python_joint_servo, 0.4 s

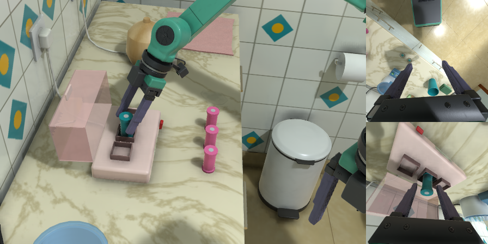R joints -23 112 -38 79 -7 19 125, 423 -578 929, 45 -10 -89, 23 97 0, 52. L joints 104 13 -86 91 104 -97 80, 449 -38 1126, 0 0 -100, 0 100 0, 80. Torso joints 830. Camera 846 56 1602, -52 -54 -66, -76 64 6
right.servo_j([-0.403, 1.947, -0.656, 1.375, -0.121, 0.337, 2.183])
right.gripper.move(0.052)
left.servo_j([1.815, 0.223, -1.498, 1.586, 1.812, -1.692, 1.388])
left.gripper.move(0.080)
torso.move(0.830)

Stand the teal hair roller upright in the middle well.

right.servo_j([-0.176, 2.138, -0.847, 1.514, -0.088, 0.405, 2.220])
left.servo_j([1.815, 0.226, -1.497, 1.589, 1.813, -1.691, 1.389])
